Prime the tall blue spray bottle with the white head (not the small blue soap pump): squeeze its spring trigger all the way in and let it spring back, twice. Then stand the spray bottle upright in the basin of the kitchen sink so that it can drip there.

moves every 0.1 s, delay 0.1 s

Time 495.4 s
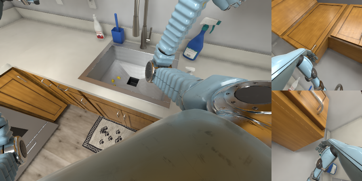C558 R577523373496513599595531499108t516523626i525655627m507655627r489656622l472656603e525579321 L428516345587511549541542419108t516477626i525345627m507345627r489344622l472344603e403587245

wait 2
R500501500e500501496 L500501500e502498497
Re500500491 Le503495493
Re500499488 Le505493491
Re500499486 Le505492490
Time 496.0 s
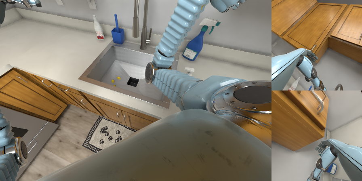C558 R576525373496513599595531500108t516523626i525655627m507655627r489656622l472656603e525581320 L428518345587511549541542419108t516477626i525345627m507345627r489344622l472344603e403588244

Re500498485 Le505491490
Re500498485 Le505490490
Re500497486 Le505490491
R500499499e500497488 L500499499e504491492
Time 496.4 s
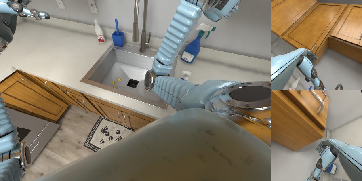C558 R576532374496513599595531500108t516523626i525655627m507655627r489656622l472656603e524587314 L427526346587511549541542419108t516477626i525345627m507345627r489344622l472344603e405592240

Re500497491 Le503493494
hold
hold
hold
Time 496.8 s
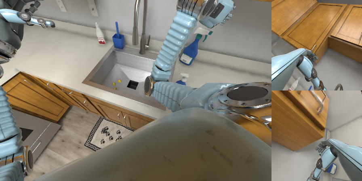C558 R576537375496513599595531500108t516523626i525655627m507655627r489656622l472656603e524591311 L427530346587511549541542419108t516477626i525345627m507345627r489344622l472344603e406594238

hold
hold
R503503500500500499500e508504496
R507508501499500497500e517511492
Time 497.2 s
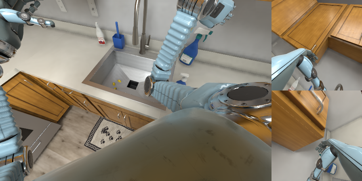C558 R576537375496513599595531500108t516523626i525655627m507655627r489656622l472656603e524591311 L427530346587511549541542419108t516477626i525345627m507345627r489344622l472344603e406593238

R513516503499501495500e530519486
R518523505498501493500e541525479
R524531506498501490500e539527469 L501499500
R528537506497502488500e531527461
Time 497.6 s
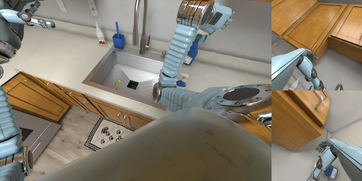C558 R581544376499515599597524498108t516523626i525655627m507655627r489656622l472656603e537599305 L427530346587511549541542419108t516477626i525345627m507345627r489344622l472344603e406594238

R529540507497502487500e527523459
R529542508497502487500e526518460
R526542508498501489500e526513465
R521541509498501492500e521508473
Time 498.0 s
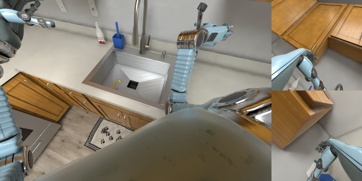C558 R594562380505519598600504494108t516523626i525655627m507655627r489656622l472656603e550609288 L427530346587511549541542419108t516477626i525345627m507345627r489344622l472344603e406593238

R515539510499501495500e516504481
R509536511499501497500e509502487
R505530509e502502493
R503523507
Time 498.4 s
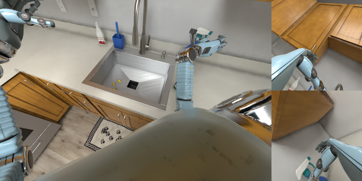C558 R601579384508520598600495493108t516523626i525655627m507655627r489656622l472656603e557611278 L427530346587511549541542419108t516477626i525345627m507345627r489344622l472344603e406593238

R501516505
R501510503
R500504501500500500500
hold
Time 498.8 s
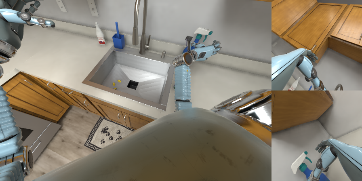C558 R602587387508521598600495493108t516523626i525655627m507655627r489656622l472656603e556612277 L427530346587511549541542419108t516477626i525345627m507345627r489344622l472344603e406593238

hold
hold
R501501503t500508501i500488500m500488500r500488500l500494503
R502502506500499500500t500510502l500491503
R504503511500498500500t500511500i500488500m500488500r500488500l500489502
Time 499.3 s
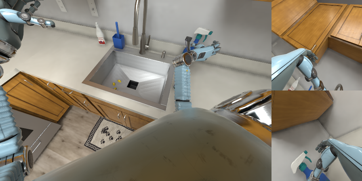C558 R602588388508521598600495493108t516524627i525652628m506653627r489653623l472654604e556612278 L427530346587511549541542419108t516477626i525345627m507345627r489344622l472344603e406594238

R505504517500497500500t500512500i500488500m500488500r500488500l500488500
R506505522500497500500t500511500i500488500m500488500r500488500l500489499
R506506524500497500500i500489500m500489500r500490500l500491499
R505505525500497500500i500495500m500495500
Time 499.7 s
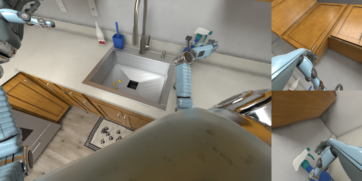C558 R604590395504521598600495497080t516538629i525635627m506635627r489635622l472638607e558610282 L427530346587511549541542419108t516477626i525345627m507345627r489344622l472344603e406593238

R505503524t500504498m500497500l500498500
R504502522t500503499m500499500r500499500e505490518
R502500518t500504500
R501499512t500501500
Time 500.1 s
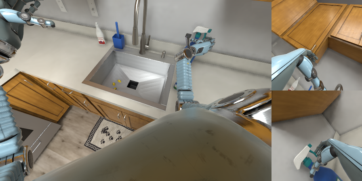C558 R606591406502520598600495499069t516544628i525630627m506629627r489631622l472633606e560606290 L427530346587511549541542419108t516477626i525345627m507345627r489344622l472344603e406594238

R501499506t500502500i500497500m500499500
R501500502t500501500i500499500m501500500
Rt500503500i500498500m500499500
R500500500i500501500m500501500
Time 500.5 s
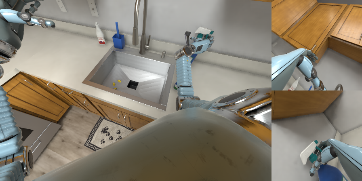C558 R607591409502521598600495499065t516547628i525628627m507629627r489630622l472633606e560604293 L427530346587511549541542419108t516477626i525345627m507345627r489344622l472344603e406594238

hold
hold
hold
hold
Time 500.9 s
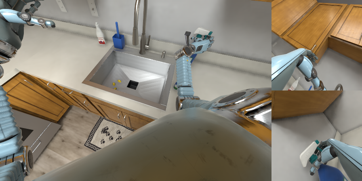C558 R607591409502521598600495499063t516549628i525629627m507630627r489630622l472633606e560604293 L427530346587511549541542419108t516477626i525345627m507345627r489344622l472344603e406594238

hold
hold
hold
hold
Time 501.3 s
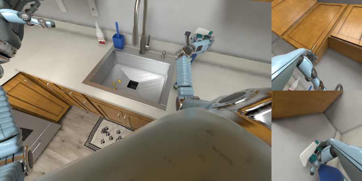C558 R607591409502521598600495499063t516549628i525629627m507630627r489630622l472633606e560604294 L427530346587511549541542419108t516477626i525345627m507345627r489344622l472344603e406594238

hold
hold
Rt500505500i500495500m500495500r500495500l500495500
hold
